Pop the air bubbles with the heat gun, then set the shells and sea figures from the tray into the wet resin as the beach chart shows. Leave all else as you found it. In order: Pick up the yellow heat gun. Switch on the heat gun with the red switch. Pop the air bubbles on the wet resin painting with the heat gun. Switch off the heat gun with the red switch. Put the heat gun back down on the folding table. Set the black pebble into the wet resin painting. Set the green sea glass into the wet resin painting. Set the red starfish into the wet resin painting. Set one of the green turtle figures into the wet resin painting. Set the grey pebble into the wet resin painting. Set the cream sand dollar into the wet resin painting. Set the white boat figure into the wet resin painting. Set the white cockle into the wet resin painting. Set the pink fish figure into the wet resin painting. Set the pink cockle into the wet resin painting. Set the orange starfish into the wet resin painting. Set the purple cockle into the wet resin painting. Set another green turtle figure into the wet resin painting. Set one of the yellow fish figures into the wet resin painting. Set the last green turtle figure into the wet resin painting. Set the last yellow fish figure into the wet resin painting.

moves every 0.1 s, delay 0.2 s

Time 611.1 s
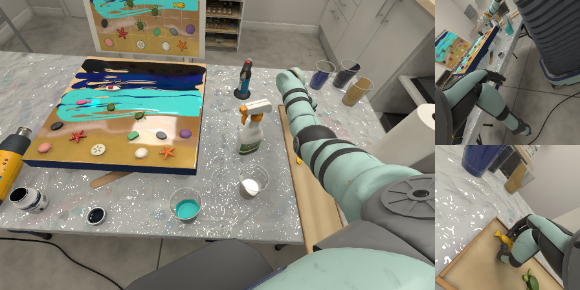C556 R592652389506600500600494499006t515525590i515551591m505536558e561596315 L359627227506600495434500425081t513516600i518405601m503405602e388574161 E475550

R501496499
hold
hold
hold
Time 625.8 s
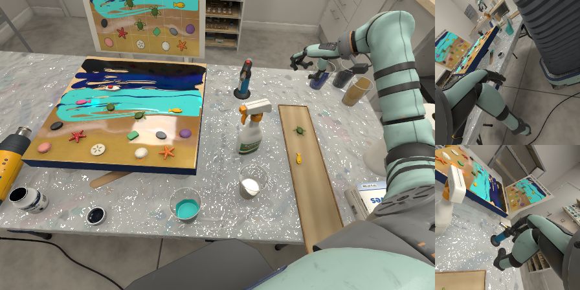C556 R572598375487599508414484548021t514516590i514563592m505536562e604588298 L359627227506600495434500425081t513516600i518405601m503405602e388574162 E475550

R529541489498483494500
R519545490498483494500
R510548491498484494500
R503549493499485495500e483514506
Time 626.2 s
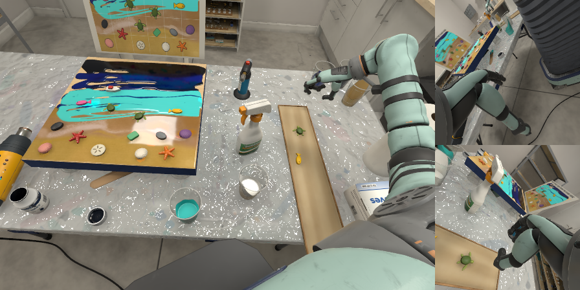C556 R584617371492600503403492525021t514516590i514563592m505536562e604589297 L359628227506600495434500425081t513516600i518405601m503405602e388574162 E475550

R499548494500486495500
R498542495500488496500
R499535496500491497500
R499526497500495498500
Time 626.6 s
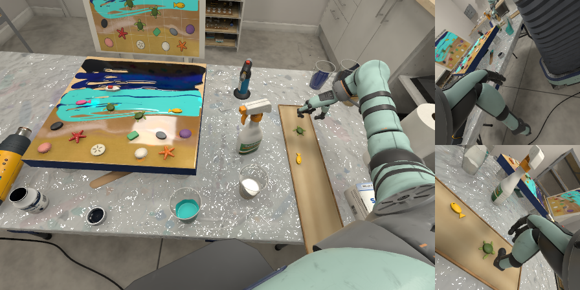C556 R585638368498600501400498504021t514516590i514563592m505536562e597595299 L359627227506600495434500425081t513516600i518405601m503405602e388574161 E475550

R499516498500497499500
R499507499
R500501499
hold
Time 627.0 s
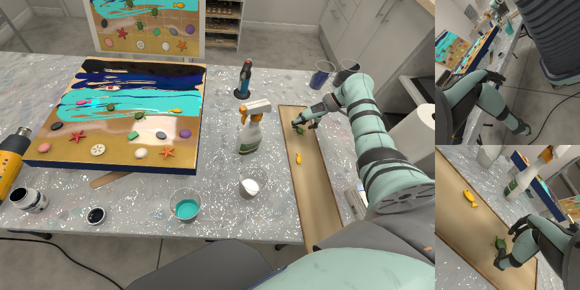C556 R585646367499600500400499498021t514516590i514563592m505536562e593596301 L359627227505600495434500425081t513516600i518405601m503405602e388574161 E475550

hold
R500499500
R500501500500500501500
R500503500500500502500
R501505500500500503500
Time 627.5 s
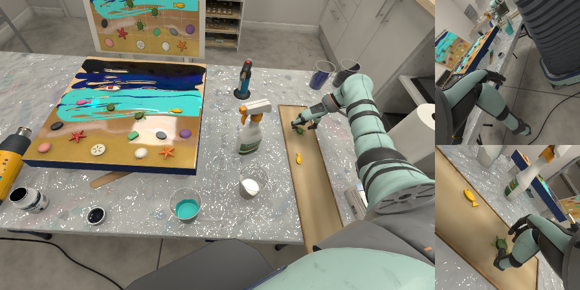C556 R585647367499600500400499498021t514516590i514563592m505536562e593596301 L359627227506600495434500425081t513516600i518405601m503405602e388574161 E475550

R501506499500499503500
R500506499
R500506500
R500505499
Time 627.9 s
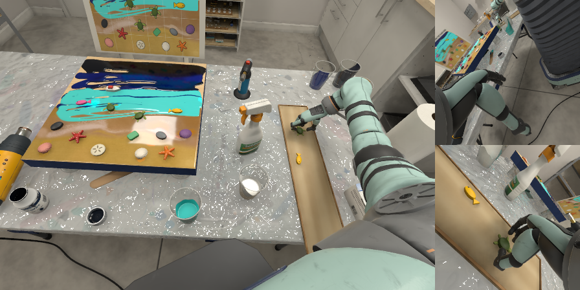C556 R585649367495600500400495497021t514516590i514563592m505536562e592595303 L359627227506600495434500425081t513516600i518405601m503405602e388574161 E475550

R501504499
R501502499
Ri499500500
hold
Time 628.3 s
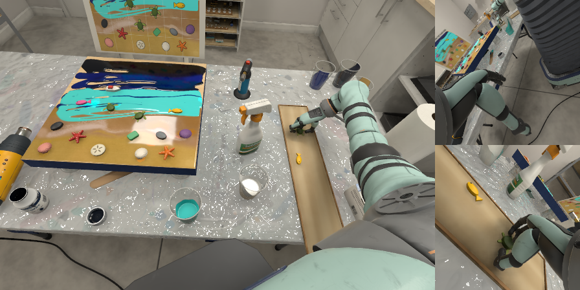C556 R585652368495600500400495497021t514516590i514563592m505536562e591595304 L359627227506600495434500425081t513516600i518405601m503405602e388574162 E475550

hold
Rt499500501
hold
R500500499500500501500
hold
Rt500503501i500497500
R500500500t501505500i501495500
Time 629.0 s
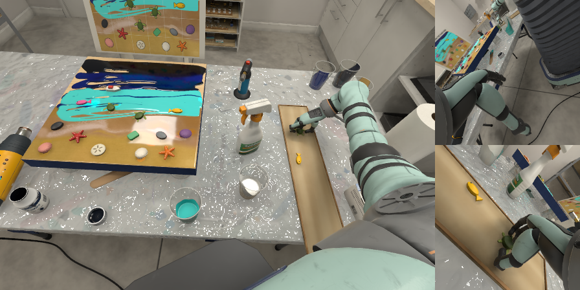C556 R585652368495600500400495497021t514516590i513563592m505536562e591595304 L359627227506600495434500425081t513516600i518405601m503405602e388574162 E475550

Ri501495500
Ri500495500
Ri500495500
Rt500502500i501495500
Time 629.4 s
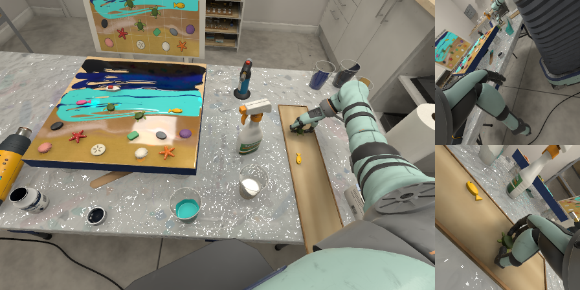C556 R585652368495600500400495497015t514519590i514558592m505536562e590595304 L359627227506600495434500425081t513516600i518405601m503405602e388574162 E475550

Rt500503500i501495500
Rt500503501i500495500
Rt500501500i500499499
Ri500499499m500500498
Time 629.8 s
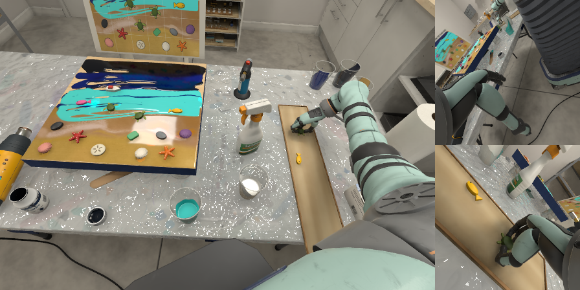C556 R585652368495600500400495497010t514521590i515553592m505536562e590595304 L359627227506600495434500425081t513516600i518405601m503405602e388574162 E475550

Rm500500497
R501500500t500503500i500496499
Rm500500497
hold
hold
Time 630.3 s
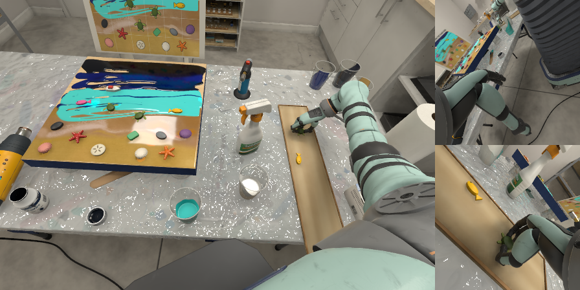C556 R585652368495600500400495497010t514522590i515553592m505536559e590595304 L359627227506600495434500425081t513516600i518405601m503405602e388574162 E475550

R500499499
R500498499
R500497499
R501495499
R501494500
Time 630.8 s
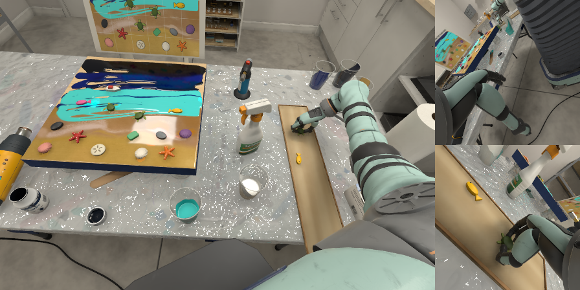C556 R585652368495600500400495497010t514523591i515553592m505536558e590595304 L359627227506600495434500425081t513516600i518405601m503405602e388574162 E475550

R500494500
R500495499
hold
hold
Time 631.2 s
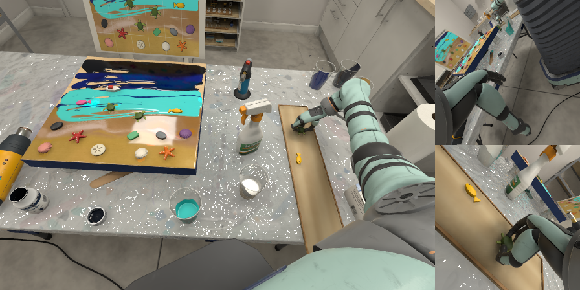C556 R585650368495600500400495497010t514523591i515553592m505536558e591595304 L359627227506600495434500425081t513516600i518405601m503405602e388574161 E475550

hold
hold
hold
R500499499
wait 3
R500497499
R500496499
R500494500501501500500
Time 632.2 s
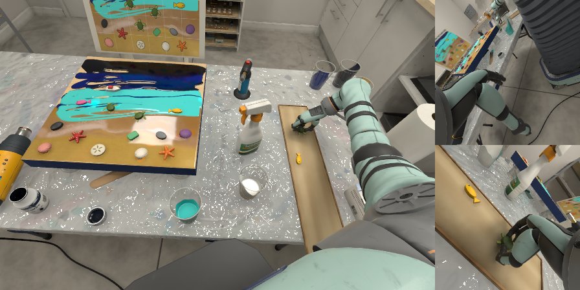C556 R584650368495600500400495497010t514523591i515553592m505536558e591595303 L359627227506600495434500425081t513516600i518405601m503405602e388574161 E475550

R500492500
R499489501500501500500
R499488501
R498487502500502500500
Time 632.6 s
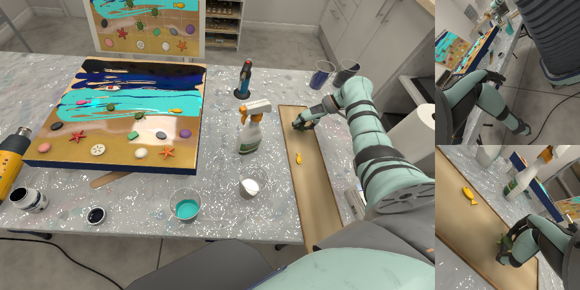C556 R584647368495600501400495498010t514523591i515553592m505536558e592596302 L359627227506600495434500425081t513516600i518405601m503405602e388574161 E475550

R498487503
R497486504500502501500
R496486504500502501500
R497487504500502500500
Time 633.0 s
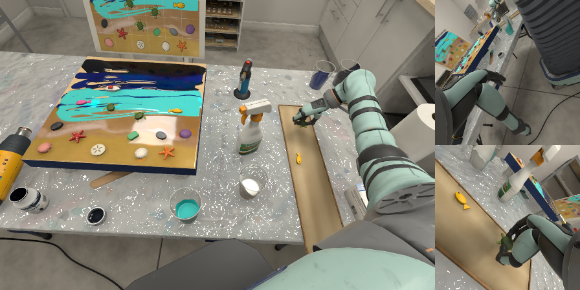C556 R583641370495600501400495501010t514523591i515553592m505536558e593594302 L359627227506600495434500425081t513516600i518405601m503405602e388574161 E475550

R497487504500502500500
R497487505500502500500
R497487505500503500500
R497487505
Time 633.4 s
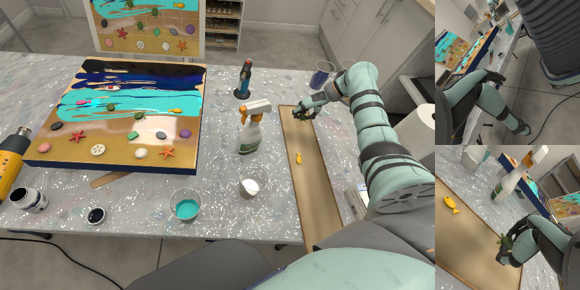C556 R581636372495600501400495504010t514523591i515553592m505536558e594593303 L359627227506600495434500425081t513516600i518405601m503405602e388574161 E475550

R496488505500502501500
R496488506500503500500
R496488505501503500500
R496488505501502500500
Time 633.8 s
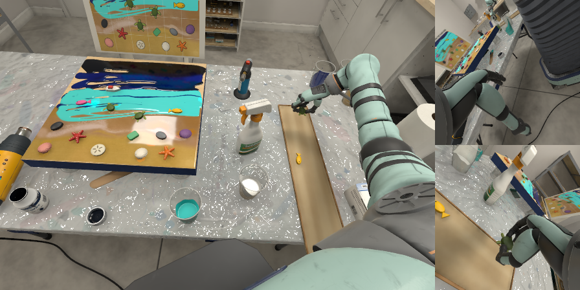C556 R580632375495600501400495508010t514523591i515553592m505536558e594592304 L359627227506600495434500425081t513516600i518405601m503405602e388574161 E475550

R496488505500502500500
R495488505500503500500
R495487505
R496487505500502501500
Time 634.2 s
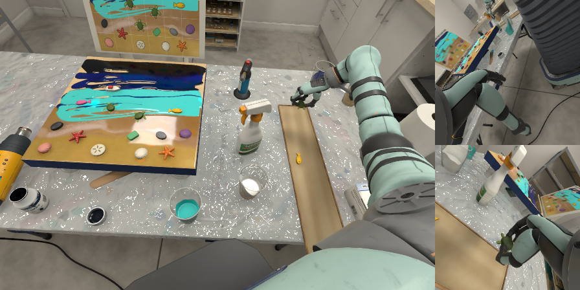C556 R578627377495600501401495512010t514523591i515553592m505536558e594590306 L359627227506600495434500425081t513516600i518405601m503405602e388574161 E475550

R497488505500503501500
R496488505500503500500
R496488505500502500500
R496488505500502500500
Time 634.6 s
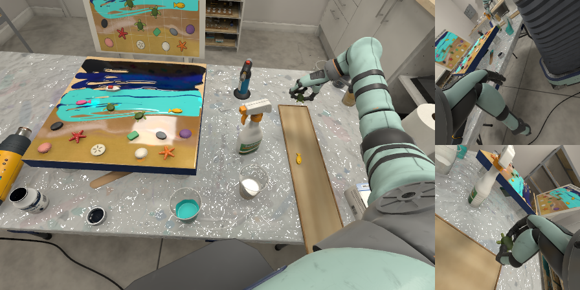C556 R576622380495600501401495515010t514523591i515553592m505536558e594588307 L359627227506600495434500425081t513516600i518405601m503405602e388574161 E475550

R495487506500503500500
R494487506500503500500
R494488504500502500500
R493489504501502500500
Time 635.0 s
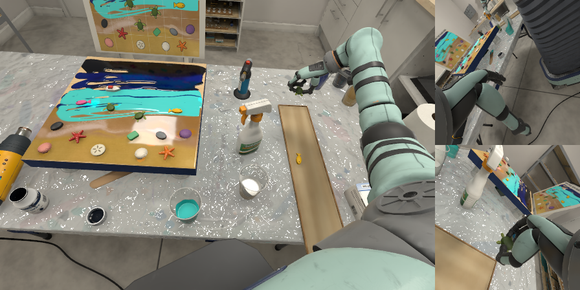C556 R573617383495600501402495519010t514523591i515553592m505536558e593586310 L359627227506600495434500425081t513516600i518405601m503405602e388574161 E475550

R493489504501503500500
R492490503500503500500
R492490503500503501500
R491491503500503501500
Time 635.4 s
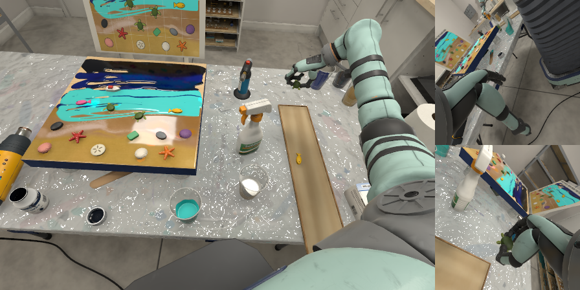C556 R570612385496600502403495524010t514523591i515553592m505536558e592584311 L359627227506600495434500425081t513516600i518405601m503405602e388574161 E475550

R490491502500503500500
R489491502500502500500e494501503
R489492501500502500500
R489493501500503500500
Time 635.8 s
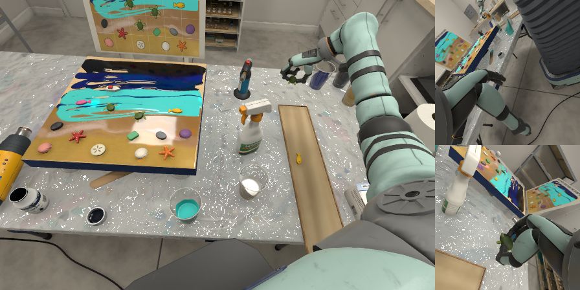C556 R565608387495600502404495528010t514523591i515553592m505536558e590584313 L359627227506600495434500425081t513516600i518405601m503405602e388574161 E475550

R489493501
R488493501500502501500
R488494500500503501500
R489494499500503500500
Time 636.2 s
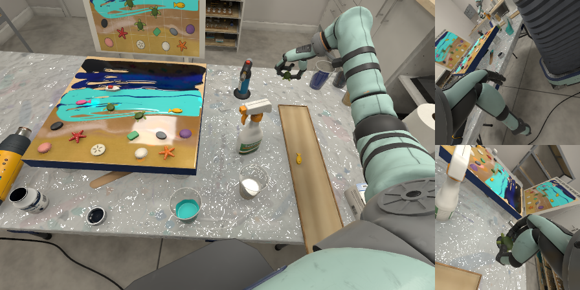C556 R560606387495600502405495531010t514523591i515553592m505536558e589584313 L359627227506600495434500425081t513516600i518405601m503405602e388574161 E475550

R489494500501502500500
R488493500501502500500
R488494500500503500500
R488494501500503501500
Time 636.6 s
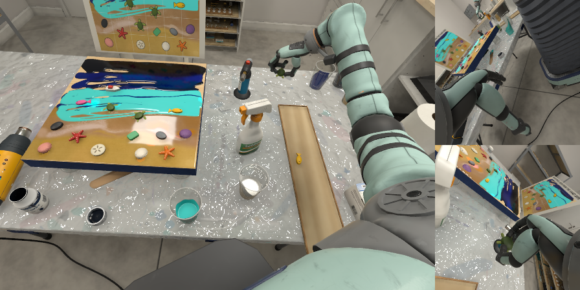C556 R554604388496600503406495535010t514523591i515553592m505536558e588585314 L359627227506600495434500425081t513516600i518405601m503405602e388574161 E475550

R488494501500502501500
R488494500500502500500
R489494500500503500500
R489494500
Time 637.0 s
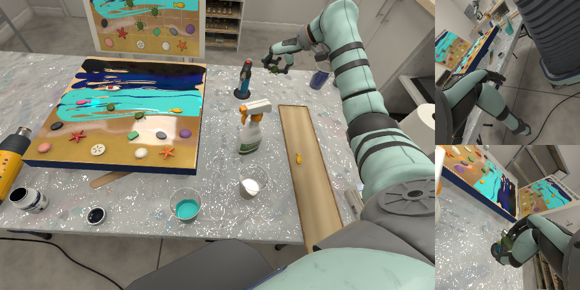C556 R549602388496600503408495539010t514523591i515553592m505536558e586585315 L359627227506600495434500425081t513516600i518405601m503405602e388574161 E475550

R489494500500502500500
R488494499500503500500
R488495498e492503502
R488495499500502501500
